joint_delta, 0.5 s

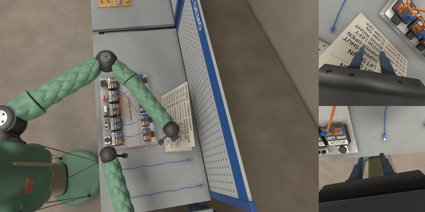R joints 79 26 -94 128 82 -89 93, 482 43 1040, -11 -1 -99, 15 -99 0, 40. L joints 88 35 -96 93 80 -82 -95, 862 140 1061, 11 6 -99, -43 90 1, 40. Torso joints 819. Base. Camera 686 -70 2295, 10 31 -95, 99 -15 6

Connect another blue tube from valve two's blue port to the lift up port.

R470605501462608493382500 L489360469428359545516500 T504 B500500500
